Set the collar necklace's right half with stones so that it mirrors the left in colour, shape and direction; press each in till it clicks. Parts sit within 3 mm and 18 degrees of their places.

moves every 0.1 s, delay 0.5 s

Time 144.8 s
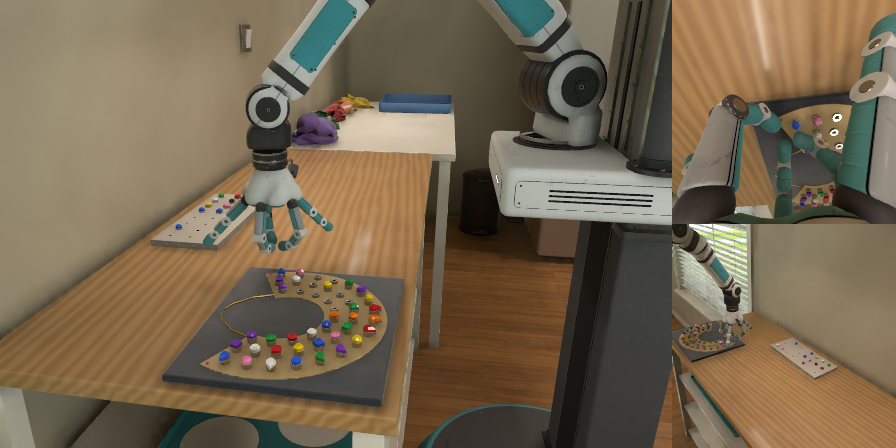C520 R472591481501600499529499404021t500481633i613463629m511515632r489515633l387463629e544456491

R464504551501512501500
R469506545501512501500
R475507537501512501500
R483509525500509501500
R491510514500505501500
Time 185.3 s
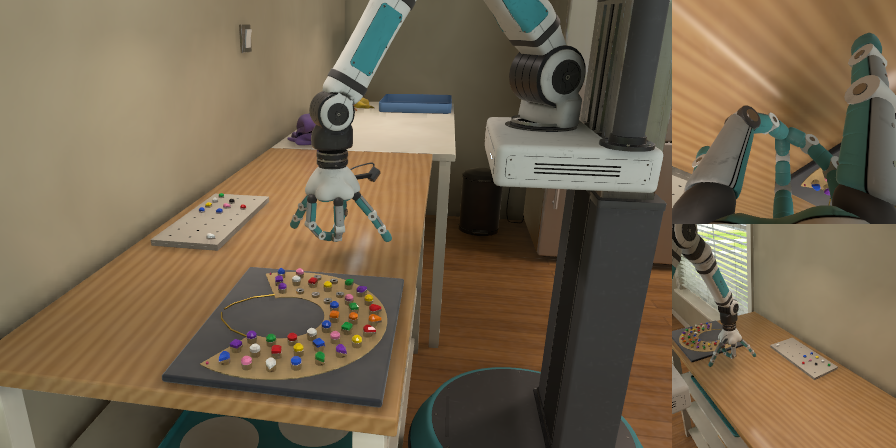C520 R501597506500600500462500408000t500494633i602467638m506506634r494505635l398467638e559453526

R497494506500504500500t500503498i500500499
R491489512500509500500t500499498i503499497m499501497r502500497l497499498
R483488523500515500500t500491499i508497493m502506498r497507498l492497494
R475490532500519500500t500487500i509497493m505509500r495510498l490497492
R466491542500522500500m504508500
R460492549500522500500i504499497l496499496
R458493552500522500500t500498500i503499498
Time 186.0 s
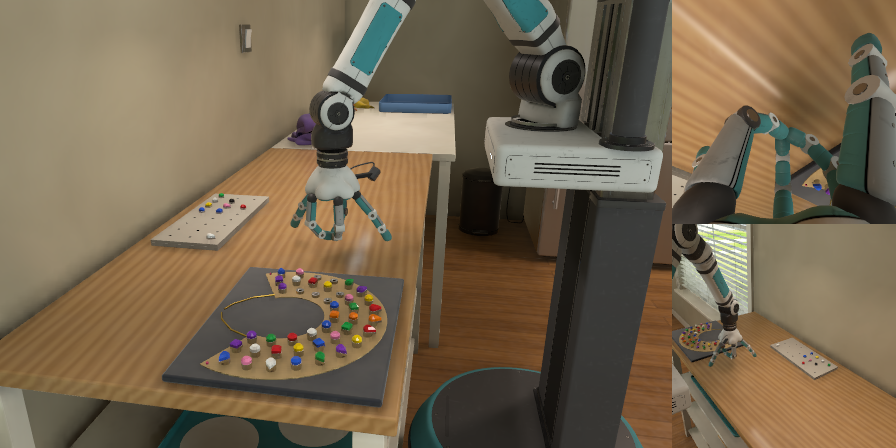C520 R499596507500600500458500409000t500494633i601467638m506506634r494505635l398467638e559452527

R458494552501522501500
R458495552501522501500
R458497552500522501500
R457498552500522501500
R457499553501522500500
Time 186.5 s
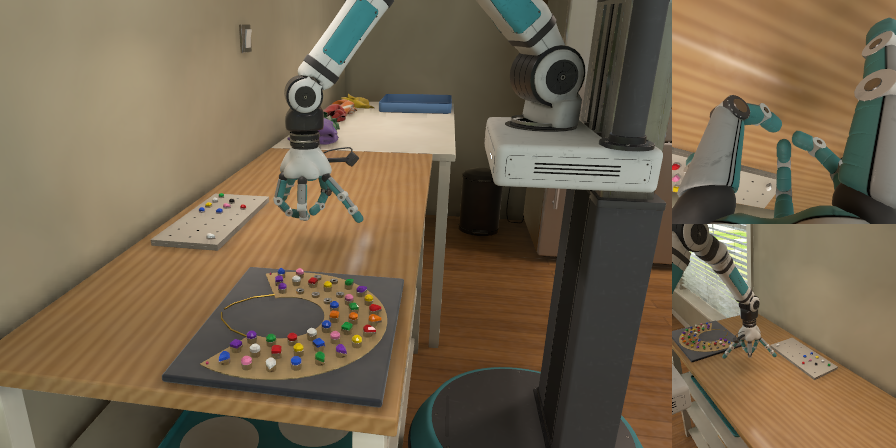C520 R482591528501600499428500431021t500481633i612464630m511515633r489515633l388464630e552456538

R458500552501522500500
R459501551501522501500
R464502546500520501500
R468503540500517501500
R471503535501515501500
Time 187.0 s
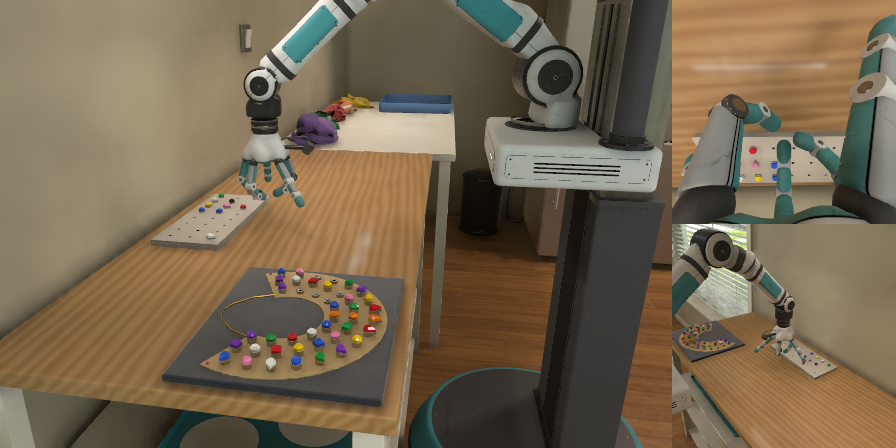C520 R461590553500600499407500463022t500481633i612464630m511515633r489515633l388464629e543466548

R477502528501514501500
R482503523500513501500
R484503520500512501500
R487505517501511502500
R491507513501509503500
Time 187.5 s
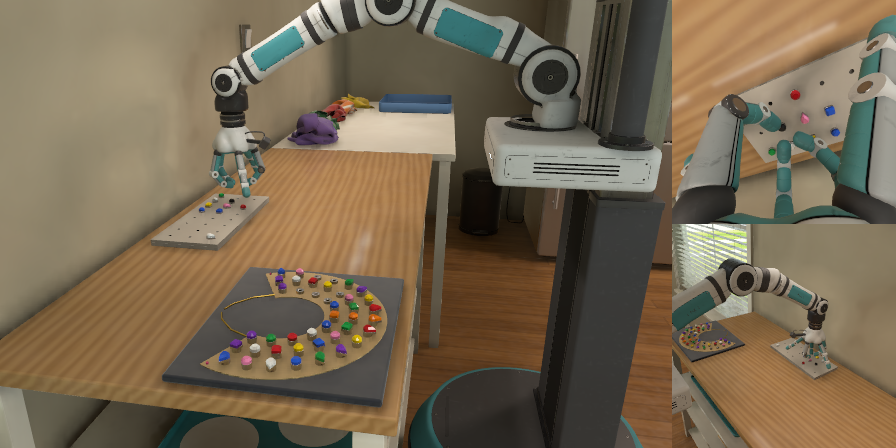C520 R440591579501600499400501500022t500481633i612464630m511515633r489515633l388464629e531488560

R495505507501506503500
R498503504500503502500
hold
R501500501500500501500
hold
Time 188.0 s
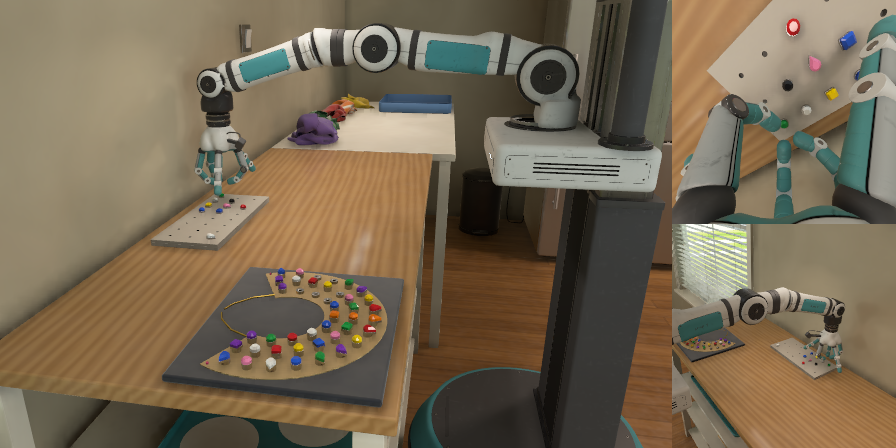C520 R429594592499600500403499526022t500481633i612464630m511515633r489515633l388464629e526513567

hold
hold
hold
hold
hold
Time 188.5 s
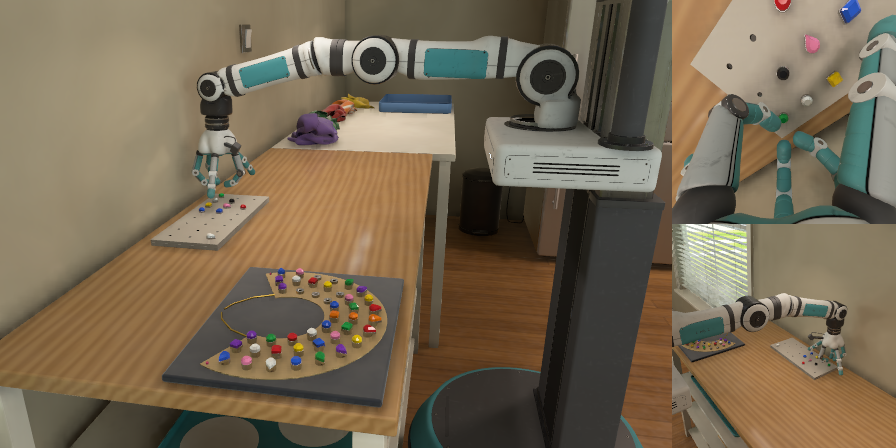C520 R427595594497600500405497530022t500481633i612464630m511515633r489515633l388464629e526515567

R503499500
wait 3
R503507500
R503515500
R503518500
R502514500500500500500
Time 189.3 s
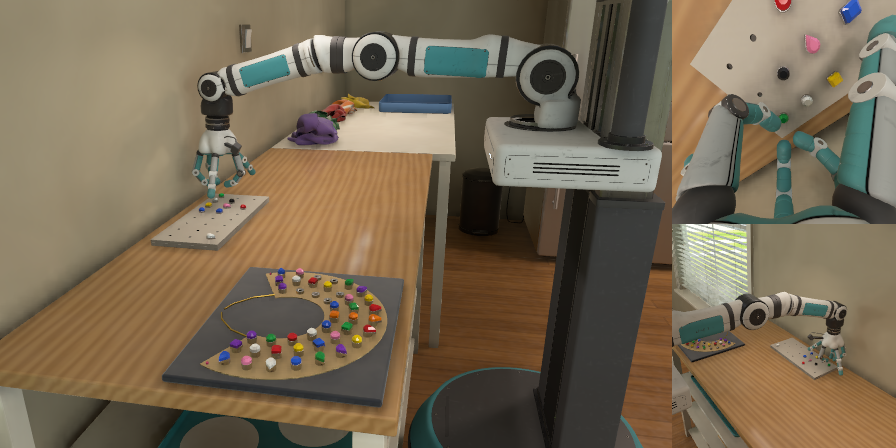C520 R427595594497600501405497530022t500481633i612464630m511515633r489515633l388464629e526513567

R502507500
R502502500
hold
Rt500502500m499498500r501498500
Rt500505500m497496500r503495500
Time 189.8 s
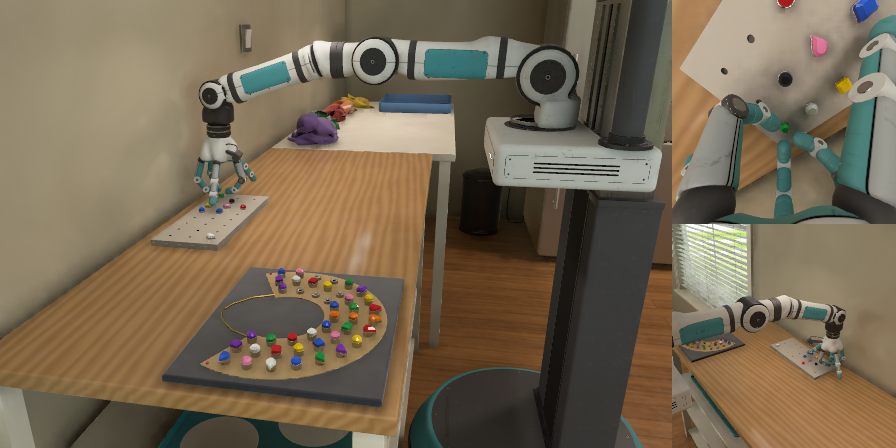C520 R428601594497600500405497530022t500481633i612464630m511515633r489515633l388464629e526516567

Rt500505500m497496500
Rt500505500m497495500r503496500
Rt500502498m498498498r502498498l500500501
Rt500505495i498500501m496495495r504495495l503501503
Rt500509492i495501504m494492492r506492492l506502505
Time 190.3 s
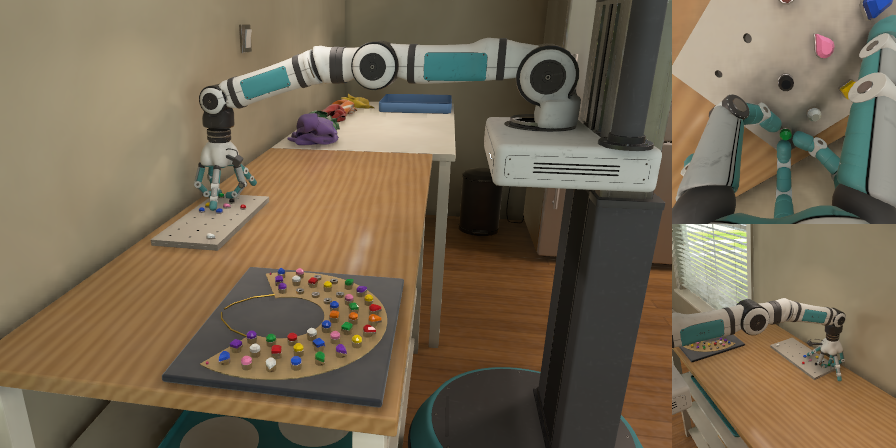C520 R428603594497600500405497530020t500482633i612464630m511515633r489514633l388464629e526518567

R502497500i493502506l506502505
R502495500t500510492i494502505m493491492r507492492l506502505
R502492500i495502504r507491492l506502505
R502489500t500511492l506502504
R502484500i497501502l506502504
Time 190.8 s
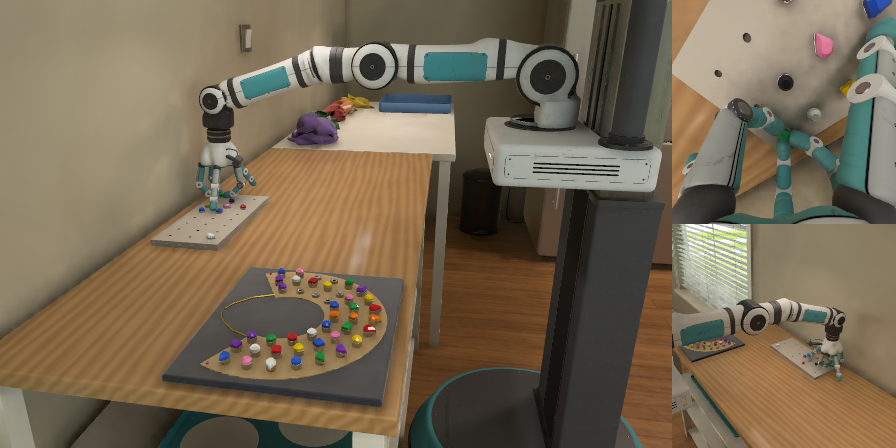C520 R428603594497600500405497530010t500487631i609464632m508511632r492510632l389464631e526518567

R502483500l507502504
R501487500l507502504
Ri498501502l507502504
R502499500t500510493i497501502l506502503
Rt500509493i499500501r506491492l505502503
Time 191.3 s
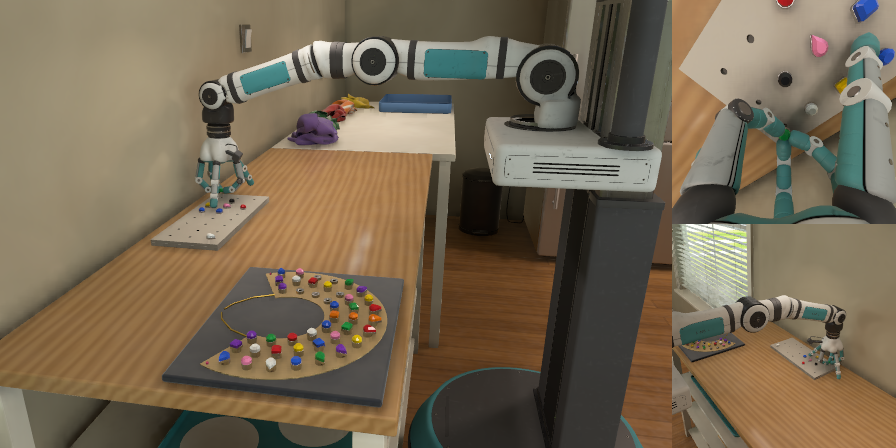C520 R428599594497600500405497530010t500488631i602467639m508511632r492510632l399467638e526516567

R503498500
R505495494500500498500
R507492487499500497500i503499498m493492493r506492493
R510491479499499498500
R513493473t500508494
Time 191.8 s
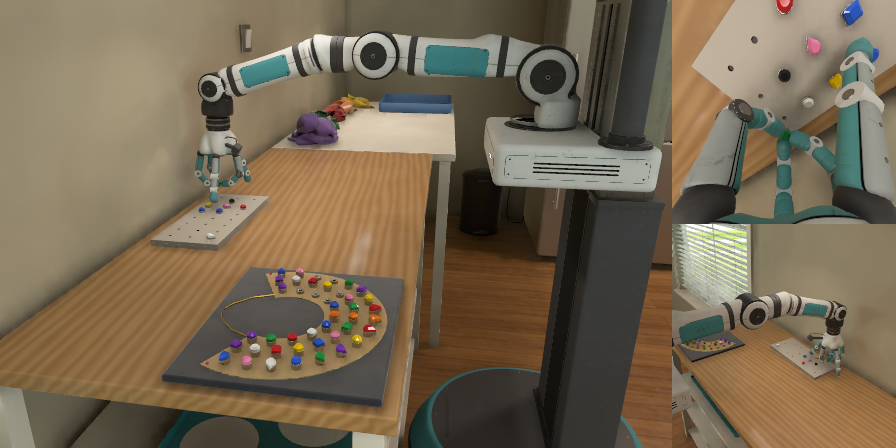C520 R428596594497600500405497530010t500488631i596469642m508511632r492510632l409470644e526513567

R517494466500499500500
R522495455500498500500
R525494446500498500500
R528494440500498500500
R529495438500498500500
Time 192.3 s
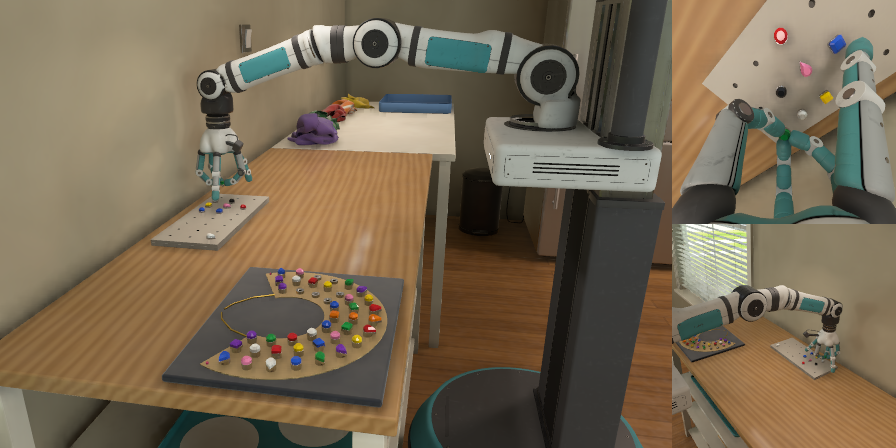C520 R431593585500600500404500529010t500488631i599468641m508511632r492510632l410471645e527502563

R529495437
R529496437499498499500
R529497437499498499500
R529498437499498499500
R529499437499498500500
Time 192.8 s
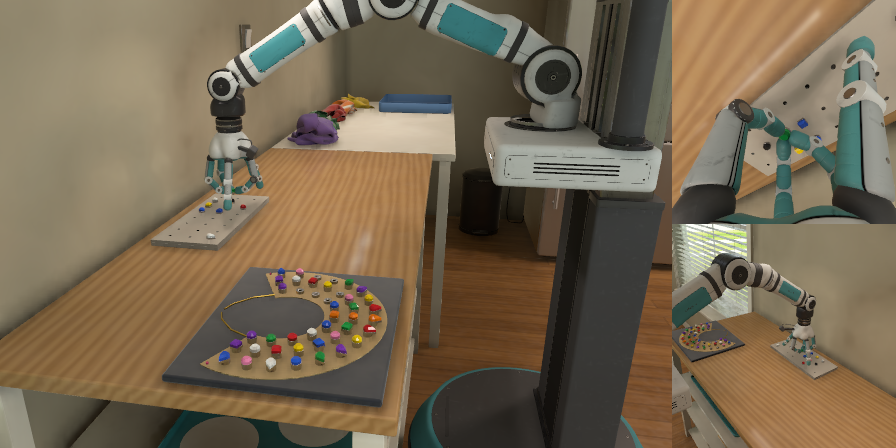C520 R444591556499600501403499526010t500488631i599468640m508511632r492510632l410471645e534478549

R529499438500498500500
R529499438500498500500
R529501437499498500500
R529502437499498499500
R529502437499498499500
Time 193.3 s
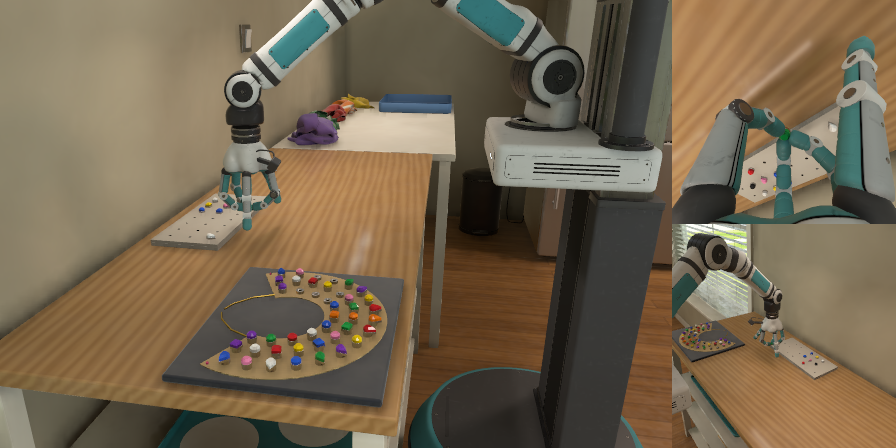C520 R460590521500600500403500522009t500488631i599468640m508511632r492510632l410471645e542468533

R529502438499498500500
R529503439499498500500
R526504446500498500500
R521505456500498500500
R514505471
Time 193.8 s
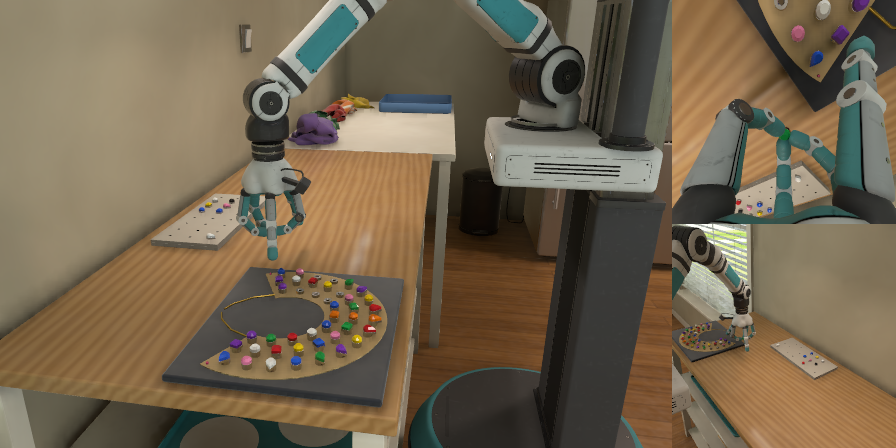C520 R475591486500600500402500519009t500488631i599468640m508511632r492510632l410471645e549465517

R508505484499499500500
R504503493
R502501497
R502500499499500500500
hold
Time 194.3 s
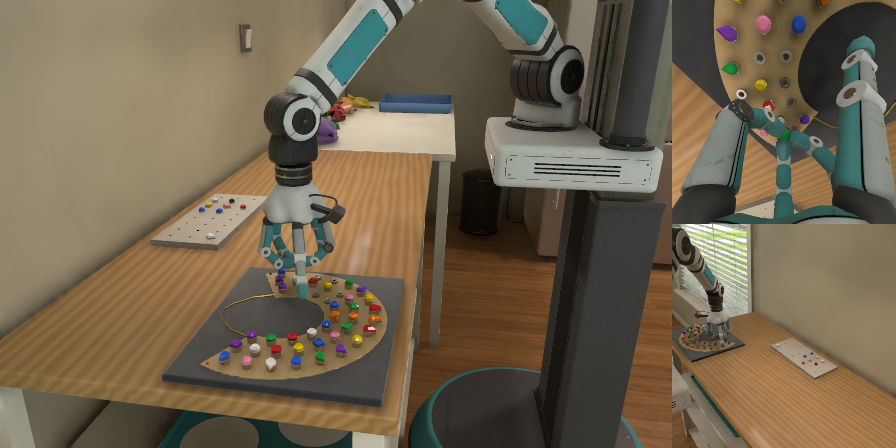C520 R486594460500600501401500516009t500488631i599468640m508511632r492510632l411471645e553468504

hold
hold
hold
hold
hold
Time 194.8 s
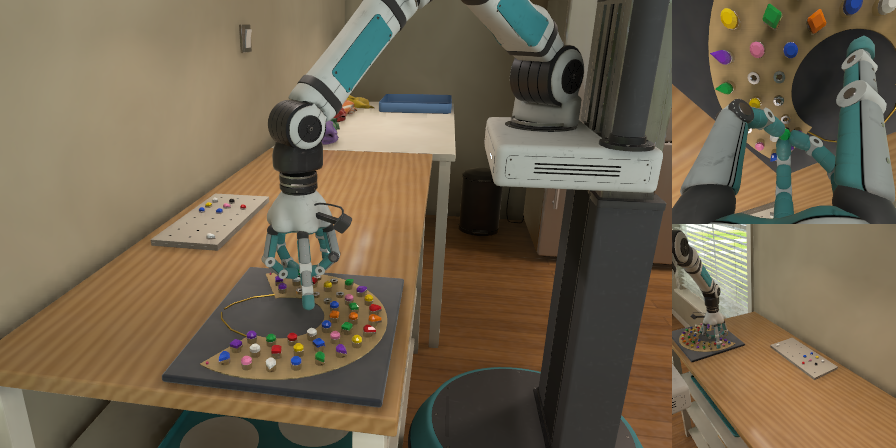C520 R488595457500600500401500515009t500488631i599468640m508511632r492510632l411471645e553469503

hold
hold
R500498501
Rm492493493
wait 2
R500506501t500505496m494495494r505495495l501500500
R499512500t500504498m495496496r504496497
R499512500t500502498m496497496r503497497
R501508501t500502499m496498497r503498498
R501504501t500501499m497498498l499500500
